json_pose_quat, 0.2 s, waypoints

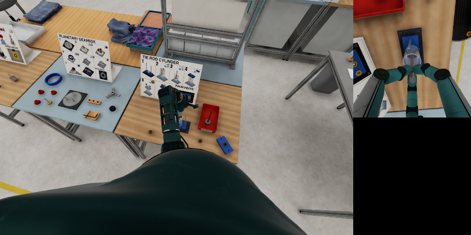R 547 99 969, 0 0 -100, -77 64 0, 5, tips 0 -10 152, 10 6 152, -10 6 152. Base. Camera 95 14 1720, 48 11 -87, 21 -98 0
{"arm": {"position": [0.547, 0.099, 0.969], "rotation": [0.001, -0.423, 0.906, -0.001], "gripper": 0.005, "thumb": [0.000, -0.010, 0.152], "index": [0.010, 0.006, 0.152], "middle": [-0.010, 0.006, 0.152]}, "base": [0.000, 0.000, 0.000]}

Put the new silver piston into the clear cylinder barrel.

{"arm": {"position": [0.547, 0.099, 0.965], "rotation": [0.001, -0.419, 0.908, -0.004], "gripper": 0.025, "thumb": [-0.001, 0.012, 0.138], "index": [-0.022, -0.009, 0.127], "middle": [0.023, -0.012, 0.124]}}
